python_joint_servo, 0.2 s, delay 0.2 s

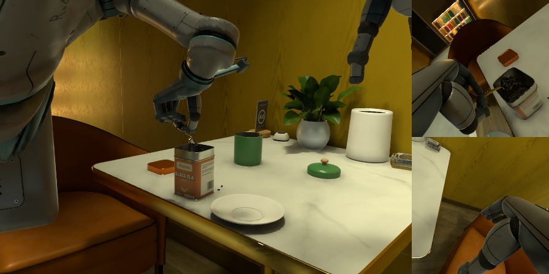R joints 157 62 50 113 67 91 -155, 514 -249 1047, 0 0 -100, 99 -15 0, 93, tips 15 -10 122, 21 103 119, 4 105 123, -13 105 119, -28 102 98. L joints 132 24 59 116 63 142 -54, 390 139 908, 5 13 -99, 29 -95 -11, 0, tips 18 -38 104, 20 -54 103, 7 -33 78, -8 -30 70, -18 -31 63. Torso joints 680. Camera 107 -544 1058, 44 88 -21, 90 -44 2
right.servo_j([2.736, 1.088, 0.864, 1.970, 1.165, 1.590, -2.697])
right.gripper.move(0.093)
right.move_thumb(0.015, -0.010, 0.122)
right.move_index(0.021, 0.103, 0.119)
right.move_middle(0.004, 0.105, 0.123)
right.move_ring(-0.013, 0.105, 0.119)
right.move_little(-0.028, 0.102, 0.098)
left.servo_j([2.308, 0.426, 1.024, 2.018, 1.091, 2.479, -0.935])
left.gripper.move(0.000)
left.move_thumb(0.018, -0.038, 0.104)
left.move_index(0.020, -0.054, 0.103)
left.move_middle(0.007, -0.033, 0.078)
left.move_ring(-0.008, -0.030, 0.070)
left.move_little(-0.018, -0.031, 0.063)
torso.move(0.680)

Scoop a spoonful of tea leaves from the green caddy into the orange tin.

left.servo_j([2.363, 0.421, 0.928, 1.898, 1.183, 2.482, -1.319])
left.move_thumb(0.018, -0.042, 0.101)
left.move_index(0.021, -0.052, 0.102)
left.move_middle(0.007, -0.033, 0.077)
left.move_ring(-0.008, -0.029, 0.069)
left.move_little(-0.016, -0.031, 0.064)
